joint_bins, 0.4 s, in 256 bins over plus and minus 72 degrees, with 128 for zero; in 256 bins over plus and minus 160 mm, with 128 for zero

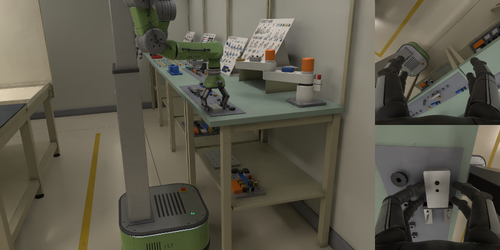R joints -20 -52 52 85 149 102 -16, 270 -128 804, 0 0 -100, -100 -6 0, 57, tips 19 -37 147, 18 37 146, -18 37 146, -18 -37 146. L joints 100 -27 67 77 109 161 -125, 21 539 992, 0 0 -100, 68 73 0, 126, tips 18 74 147, 18 -74 147, -18 -74 147, -18 74 147. Torso joints 806. Base. Camera -138 -1568 1196, 18 94 -30, 98 -20 -4

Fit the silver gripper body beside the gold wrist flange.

128 128 128 128 128 128 128 104 128 133 129 128 124 128 128 124 128 128 132 128 128 128 128 128 128 128 128 255 128 128 128 128 128 128 128 128 128 128 128 128 128 128 128 128
